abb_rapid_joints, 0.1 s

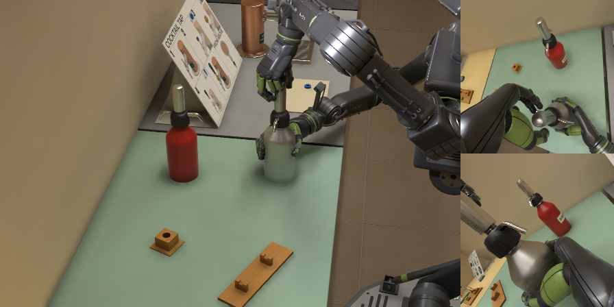R joints 35 28 -60 108 -145 17 -86, 440 104 89, -12 98 -14, 99 12 1, 66, tips 15 6 124, 21 87 125, 4 87 125, -12 88 121, -28 95 107. L joints 140 20 -120 96 117 -86 109, 444 89 263, -21 -23 -95, -64 -70 31, 35, tips 15 -22 124, 24 -72 125, 6 -72 125, -10 -41 66, -21 -39 60. Torso joints 355. Base. Camera 25 1679 1226, 27 -77 -57, -95 -31 -2
T_ROB_R: MoveAbsJ [34.6,28.1,-59.6,108.5,-144.9,16.9,-86.1], vmax, fine, tool0;
T_ROB_R: g_MoveTo 65.8;
T_ROB_R: Set_thumb [15.2,6.0,123.6];
T_ROB_R: Set_index [21.0,87.0,125.4];
T_ROB_R: Set_middle [3.8,86.6,125.1];
T_ROB_R: Set_ring [-12.4,88.2,121.4];
T_ROB_R: Set_little [-27.7,94.5,107.3];
T_ROB_L: MoveAbsJ [139.5,20.5,-119.6,96.4,117.1,-86.2,109.2], vmax, fine, tool0;
T_ROB_L: g_MoveTo 35.5;
T_ROB_L: Set_thumb [15.1,-21.7,124.3];
T_ROB_L: Set_index [24.1,-71.9,125.0];
T_ROB_L: Set_middle [5.8,-72.4,124.9];
T_ROB_L: Set_ring [-9.9,-40.7,65.7];
T_ROB_L: Set_little [-21.2,-38.9,59.7];
Set_torso [354.7];
Set_base [0.0,0.0,0.0];

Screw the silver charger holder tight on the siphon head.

T_ROB_R: MoveAbsJ [34.6,28.1,-59.6,108.5,-144.7,17.1,-86.0], vmax, fine, tool0;
T_ROB_R: g_MoveTo 50.9;
T_ROB_R: Set_thumb [17.8,52.9,113.7];
T_ROB_R: Set_index [20.8,64.0,124.2];
T_ROB_R: Set_middle [4.2,73.6,122.5];
T_ROB_R: Set_ring [-11.7,79.4,121.1];
T_ROB_R: Set_little [-26.7,90.5,108.3];
T_ROB_L: MoveAbsJ [140.8,16.1,-123.3,92.7,123.8,-90.4,129.8], vmax, fine, tool0;
T_ROB_L: g_MoveTo 23.7;
T_ROB_L: Set_thumb [15.6,-28.0,123.3];
T_ROB_L: Set_index [23.7,-68.4,124.6];
T_ROB_L: Set_middle [5.8,-69.0,124.5];
T_ROB_L: Set_ring [-9.9,-40.8,65.4];
T_ROB_L: Set_little [-21.4,-39.3,59.4];
